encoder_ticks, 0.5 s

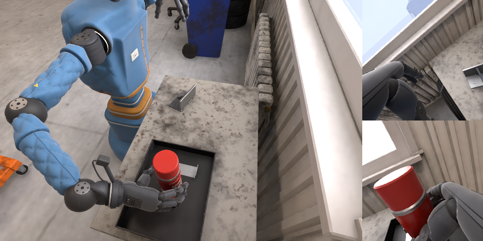R joints 100 95 -99 70 162 -48 -13, 524 -613 924, 37 78 -50, 91 -42 1, 83, tips 17 -4 123, 28 95 125, 6 96 125, -17 94 121. L joints 131 6 -65 114 92 -115 107, 365 -27 1109, 0 0 -100, -100 0 0, 96, tips 17 13 122, 29 -106 123, 6 -107 125, -18 -107 121. Torso joints 224. Camera 627 -788 1439, -19 59 -79, 97 26 -5
3187,3127,916,2845,3891,1499,1903,83,17,-4,123,28,95,125,6,96,125,-17,94,121,3536,2119,1304,3350,3100,741,3265,96,17,13,122,29,-106,123,6,-107,125,-18,-107,121,224

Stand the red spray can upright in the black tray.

3187,3125,916,2842,3892,1498,1902,96,17,-13,122,29,105,124,6,108,125,-18,107,121,3536,2119,1304,3350,3100,741,3265,96,17,13,122,29,-106,123,6,-107,125,-18,-107,121,224
